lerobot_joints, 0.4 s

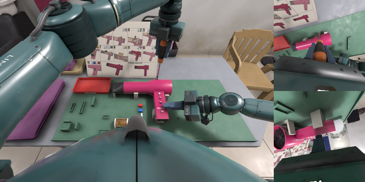R joints 60 74 -95 125 131 -17 -76, 354 -124 93, 24 86 -46, -96 27 0, 0. L joints 97 -15 -85 41 92 -97 -152, 525 -105 231, 0 0 -100, -47 -88 0, 29. Torso joints 407. Base. Head 0 52. Camera 104 0 508, 62 0 -78, 0 -100 0
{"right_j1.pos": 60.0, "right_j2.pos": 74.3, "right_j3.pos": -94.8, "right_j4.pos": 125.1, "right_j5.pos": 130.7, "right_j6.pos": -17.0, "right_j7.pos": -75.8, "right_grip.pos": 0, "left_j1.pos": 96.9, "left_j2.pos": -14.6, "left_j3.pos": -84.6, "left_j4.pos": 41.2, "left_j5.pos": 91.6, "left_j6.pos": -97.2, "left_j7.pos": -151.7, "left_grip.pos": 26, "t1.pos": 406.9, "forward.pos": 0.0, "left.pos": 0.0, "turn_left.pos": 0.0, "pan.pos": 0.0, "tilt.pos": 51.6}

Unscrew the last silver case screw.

{"right_j1.pos": 60.2, "right_j2.pos": 74.1, "right_j3.pos": -95.2, "right_j4.pos": 124.8, "right_j5.pos": 130.3, "right_j6.pos": -17.2, "right_j7.pos": -75.4, "right_grip.pos": 0, "left_j1.pos": 97.1, "left_j2.pos": -15.3, "left_j3.pos": -86.0, "left_j4.pos": 39.6, "left_j5.pos": 92.8, "left_j6.pos": -96.6, "left_j7.pos": -109.6, "left_grip.pos": 0, "t1.pos": 407.0, "forward.pos": 0.0, "left.pos": 0.0, "turn_left.pos": 0.0, "pan.pos": 0.0, "tilt.pos": 51.6}
